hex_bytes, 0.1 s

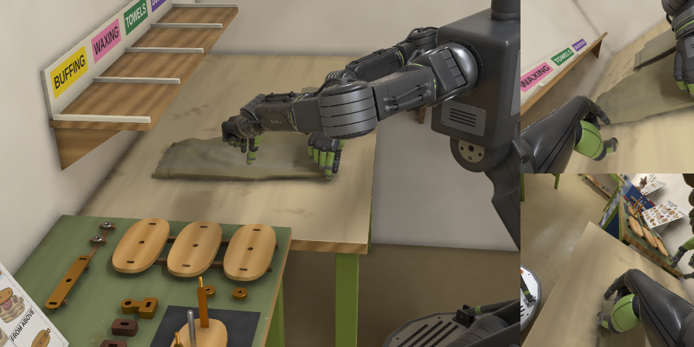R 143 839 1614, 0 100 0, -42 0 -91, 15, tips 15 26 124, 15 68 126, 7 43 74, -10 40 66, -21 39 59. L -63 737 1529, -9 96 25, 33 27 -91, 15, tips 15 -26 124, 15 -68 126, 6 -44 74, -10 -40 66, -21 -39 60. Base. Camera 855, -2 46 89, 100 4 0

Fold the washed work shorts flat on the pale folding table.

8067FE801800800800DE27FF82380080B7D3800800800800800800800800800800800800800800800800D83800800800800800800800800800800800800800800800800800800
